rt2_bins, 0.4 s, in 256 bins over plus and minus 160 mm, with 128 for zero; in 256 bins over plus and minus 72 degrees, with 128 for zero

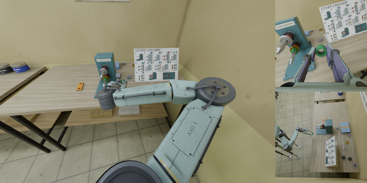R 743 -18 164, 91 -27 -32, -35 -91 -21, 32. Base. Head -12 40. Camera 239 -17 503, 75 -15 -64, -20 -98 0

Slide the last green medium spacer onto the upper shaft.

0 133 178 134 113 116 142 208 128 128 128 128 128
